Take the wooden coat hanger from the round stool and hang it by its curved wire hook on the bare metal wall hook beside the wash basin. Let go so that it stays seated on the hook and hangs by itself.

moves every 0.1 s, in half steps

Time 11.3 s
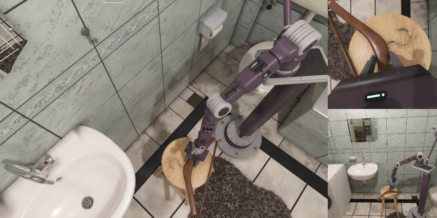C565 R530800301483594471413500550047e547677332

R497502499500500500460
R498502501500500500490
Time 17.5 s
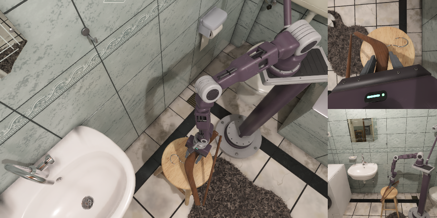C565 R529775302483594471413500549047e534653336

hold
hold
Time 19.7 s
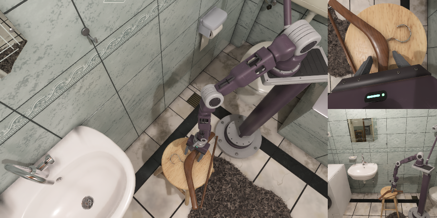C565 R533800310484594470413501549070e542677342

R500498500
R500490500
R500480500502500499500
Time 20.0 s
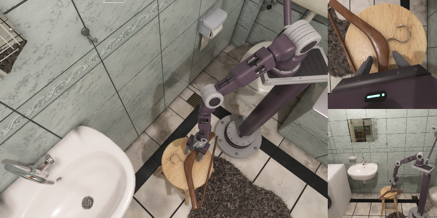C565 R533799310484594470413501549070e541676342

R497464497506500498500
R498456496510500493500
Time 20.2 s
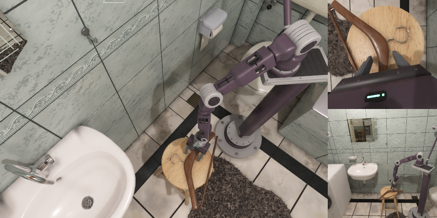C565 R532796310484595472413500549070e540672340

R496460495516500491500
R496470495518500490500
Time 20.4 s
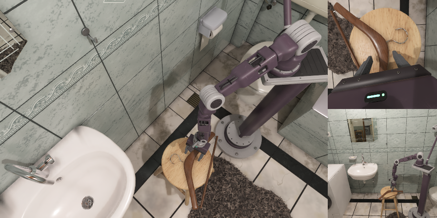C565 R532792309487596476413501549070e540666333

R495480493514500492500
R498488494509500496500
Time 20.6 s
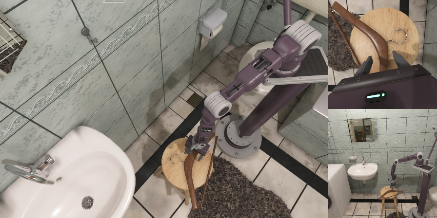C565 R532790309490598481413501549070e544663326

R498494496
R499498498
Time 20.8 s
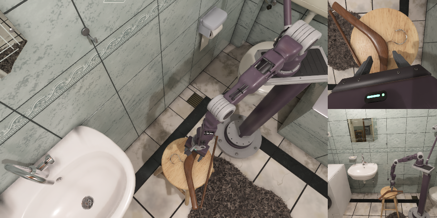C565 R532789308491598483413500549070e546662323

hold
hold
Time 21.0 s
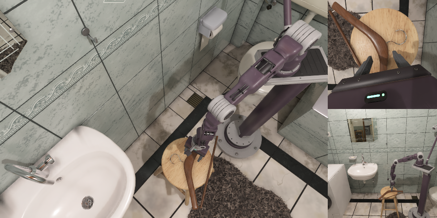C565 R531789308491598483413500549070e546662322

hold
R495502493
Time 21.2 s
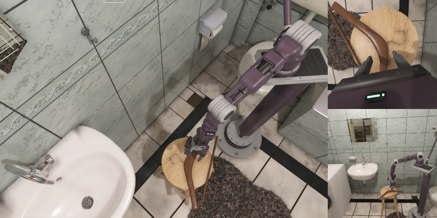C565 R531789308491598483413500549070e546662322

R491506489
R492524491498500501500
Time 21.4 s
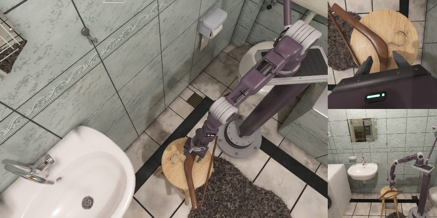C565 R530790307491598483413500549070e547663321

R495540493
R497544497
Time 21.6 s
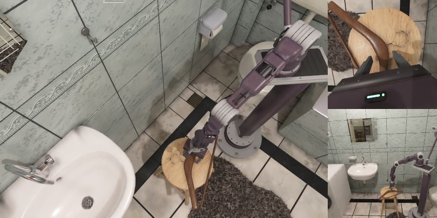C565 R530794306491598482413501549070e550668321

R499536498
R500530500
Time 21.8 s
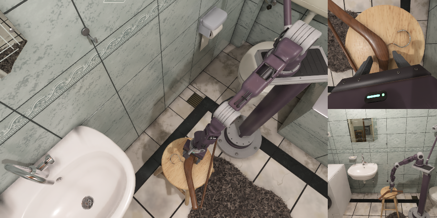C565 R530798306491598482413501549070e553673322

R500526500
R498516501
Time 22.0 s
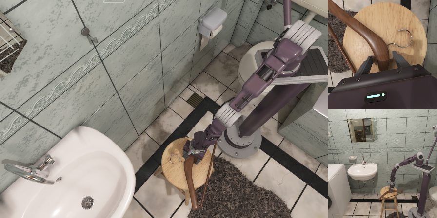C565 R530800306491598482413501549070e554676322

hold
R500502500
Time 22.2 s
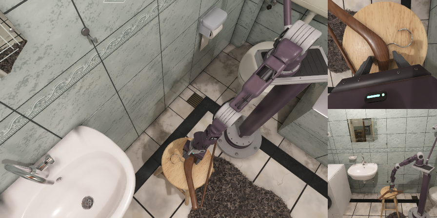C565 R530800306491598482413501549070e555677322

R500502500501500502460
R500502500501500502460
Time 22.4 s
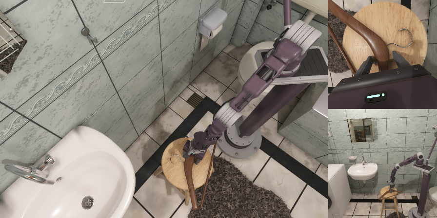C565 R530800306491598482413500549070e555677322

R500502500500500500460
R498502501500500500460
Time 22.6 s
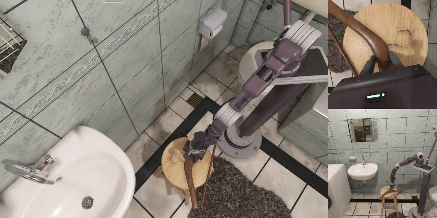C565 R530800306491598482413501549049e555677322

R500502500501500502490
R500502500501500502490
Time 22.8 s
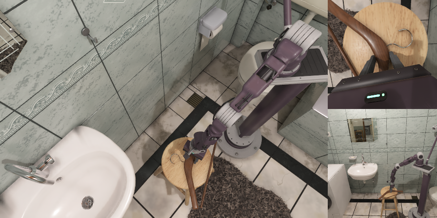C565 R530800306490598482413500549049e555677322

R500502500500500500490
hold
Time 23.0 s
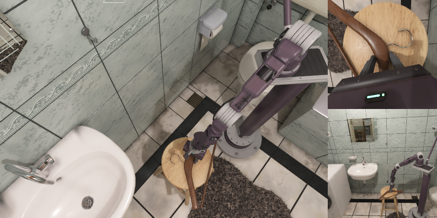C565 R530800306491598482413501549049e555677322

hold
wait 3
R500488500
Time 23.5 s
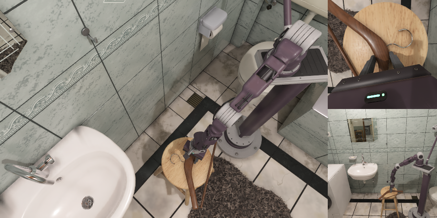C565 R530800306491598482413501549049e555677322

R500472500
R500444500
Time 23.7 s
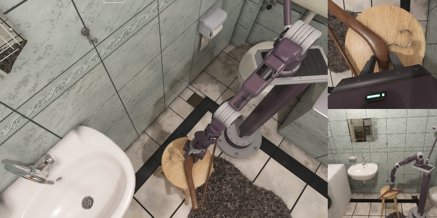C565 R530797306490598482413500549049e553673322

R500424500500500500500
R500412500
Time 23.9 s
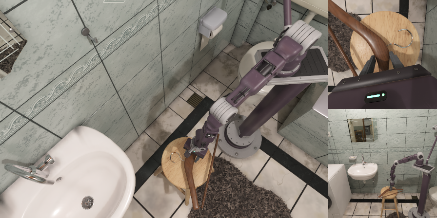C565 R530788306489598482413499549049e548665322

R500414500500500500500
R500432500
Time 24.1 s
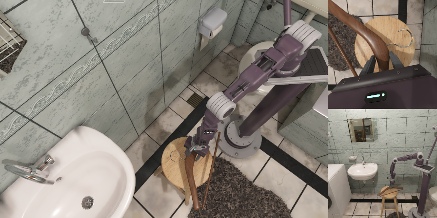C565 R530780306489598482413499549049e544656322

R500454500
R500478500
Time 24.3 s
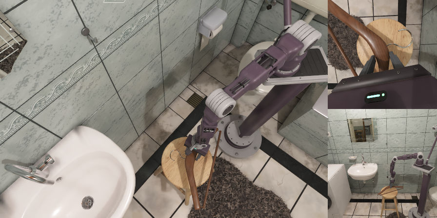C565 R530776306489598482413499549049e542650322

R500492500
hold
hold
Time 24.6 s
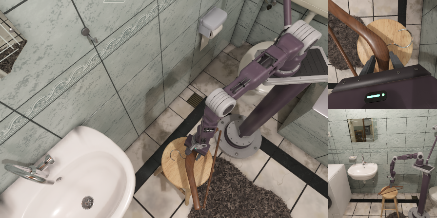C565 R530776306489598482413499549049e542649322

R498486505499500503500e485488515
R494470511501498506500e479472522
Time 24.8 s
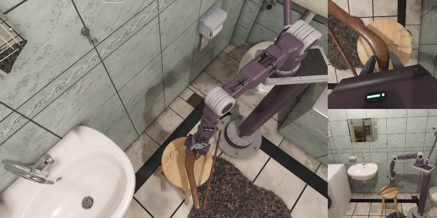C565 R530774307488598482413498549049e541649323

R489446520503498512500
R486428528504500515500
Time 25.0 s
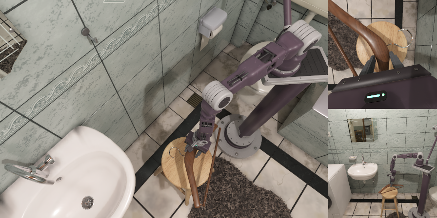C565 R529768309483597483413493548049e539644325

R481410532504500520500
R477402534505500522500
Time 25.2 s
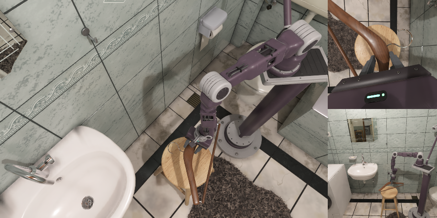C565 R527759312476596485413486548049e536636328

R475396533507502525500
R472392532507504525500e507414506
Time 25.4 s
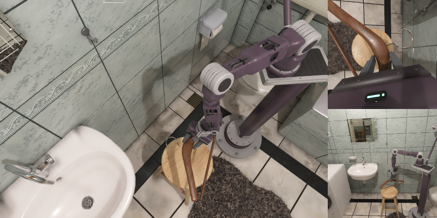C565 R524748316468594487415478548049e535627330

R471392530507506527500e513416501
R469390529507508527500e521418498
